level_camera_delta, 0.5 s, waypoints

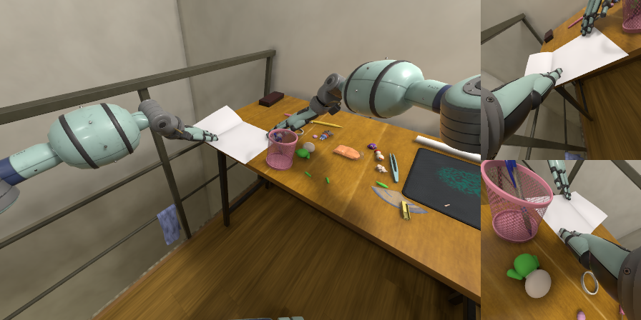R 200 382 572, 11 99 -4, -91 12 39, 29, tips 55 104 74, 27 143 97, 5 154 101, -17 145 98. L -144 395 517, 1 100 3, -43 3 -90, 28, tips 55 -104 74, 27 -144 97, 4 -151 104, -17 -143 101. Camera 1124, 0 63 78, 100 0 0

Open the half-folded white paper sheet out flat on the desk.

R501503499499500498498t501500500i500500500m501496505r500499501 L522468504499501500499t500500500i500501500m500499499r499497497
